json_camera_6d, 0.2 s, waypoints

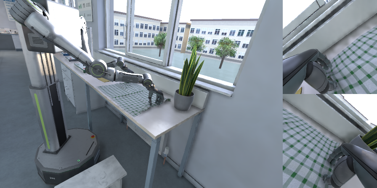R 102 72 1111, -8 91 42, 81 -18 55, 44, tips 18 25 148, 25 86 149, 5 87 149, -15 88 145, -33 90 130. L -127 -140 1484, -8 91 42, -76 21 -61, 47, tips 18 -23 148, 25 -87 149, 5 -88 149, -15 -89 145, -33 -90 130. Camera 1380, 9 -91 -41
{"right": {"position": [0.102, 0.072, 1.111], "rotation": [-0.575, -0.381, 0.724, 0.815, -0.183, 0.550], "gripper": 0.044, "thumb": [0.018, 0.025, 0.148], "index": [0.025, 0.086, 0.149], "middle": [0.005, 0.087, 0.149], "ring": [-0.015, 0.088, 0.145], "little": [-0.033, 0.090, 0.130]}, "left": {"position": [-0.127, -0.140, 1.484], "rotation": [0.642, 0.365, -0.675, -0.763, 0.214, -0.610], "gripper": 0.047, "thumb": [0.018, -0.023, 0.148], "index": [0.025, -0.087, 0.149], "middle": [0.005, -0.088, 0.149], "ring": [-0.015, -0.089, 0.145], "little": [-0.033, -0.090, 0.130]}}

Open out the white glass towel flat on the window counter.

{"right": {"position": [0.102, 0.072, 1.111], "rotation": [-0.575, -0.381, 0.724, 0.814, -0.183, 0.551], "gripper": 0.044, "thumb": [0.018, 0.025, 0.148], "index": [0.025, 0.087, 0.149], "middle": [0.005, 0.087, 0.149], "ring": [-0.015, 0.088, 0.145], "little": [-0.033, 0.090, 0.130]}, "left": {"position": [-0.128, -0.128, 1.489], "rotation": [0.642, 0.364, -0.675, -0.763, 0.216, -0.609], "gripper": 0.047, "thumb": [0.018, -0.023, 0.148], "index": [0.025, -0.087, 0.149], "middle": [0.005, -0.088, 0.149], "ring": [-0.015, -0.089, 0.145], "little": [-0.033, -0.091, 0.130]}}
